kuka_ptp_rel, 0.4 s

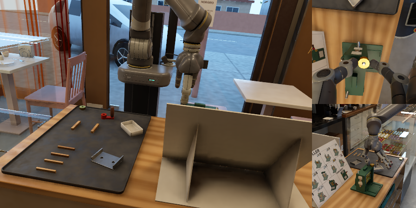R joints -2 20 36 106 -33 69 -157, 488 268 163, 0 0 -100, -100 -3 0, 26, tips 0 -26 176, 30 119 162, 0 23 178, -30 124 157. Torso joints 755. Base. Camera 1291 245 464, -91 -10 -39, -14 99 9

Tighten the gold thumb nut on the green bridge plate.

PTP_REL {A1 -0.21, A2 0.01, A3 -0.22, A4 -0.05, A5 0.05, A6 0.00, A7 1.15}
GRIP(6.2)
SET_thumb({thumb_x 0.0, thumb_y 13.5, thumb_z -5.4})
SET_index({index_x 0.0, index_y -10.2, index_z 9.6})
SET_middle({middle_x 0.0, middle_y -21.5, middle_z -8.9})
SET_ring({ring_x 0.0, ring_y -8.2, ring_z 6.9})
